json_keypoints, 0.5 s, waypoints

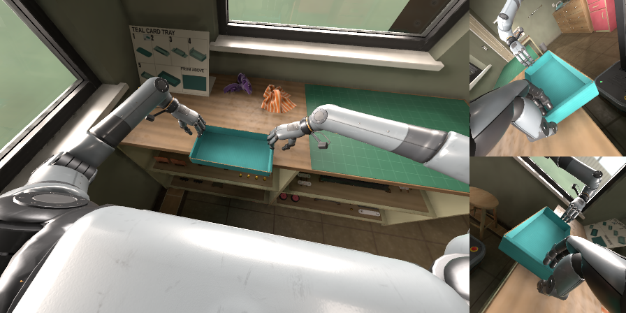R 513 -110 864, 1 6 -100, 2 100 6, 34, tips 17 23 124, 26 71 124, 6 77 128, -15 71 121. L 521 267 865, 0 -5 -100, 2 100 -5, 23, tips 16 -26 124, 25 -68 124, 6 -64 124, -14 -68 121. Base. Head 10 60. Camera 115 12 1424, 49 9 -87, 17 -98 0
{"right": {"points": [512.0, -116.6, 984.2, 512.3, -136.7, 862.8, 513.6, -82.5, 866.0], "thumb": [16.8, 23.1, 123.6], "index": [25.7, 71.0, 124.1], "middle": [5.6, 76.6, 127.5], "ring": [-14.7, 71.0, 121.1]}, "left": {"points": [520.7, 273.4, 985.2, 521.0, 288.8, 864.2, 520.0, 245.4, 866.5], "thumb": [16.5, -26.4, 123.6], "index": [25.5, -68.2, 124.5], "middle": [5.6, -64.5, 123.8], "ring": [-14.4, -67.7, 121.3]}, "base": [0.0, 0.0, 0.000], "head": [0.175, 1.048]}

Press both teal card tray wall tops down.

{"right": {"points": [538.8, -133.8, 980.5, 539.3, -152.4, 859.3, 540.6, -101.8, 862.2], "thumb": [16.7, 23.0, 123.9], "index": [25.6, 71.1, 124.1], "middle": [5.6, 69.0, 123.7], "ring": [-14.5, 71.3, 121.1]}, "left": {"points": [547.2, 256.3, 982.7, 547.4, 272.6, 861.8, 546.3, 228.3, 863.9], "thumb": [16.6, -26.9, 123.2], "index": [25.7, -67.8, 124.6], "middle": [5.6, -69.8, 125.9], "ring": [-14.3, -67.6, 121.3]}, "head": [0.172, 1.046]}
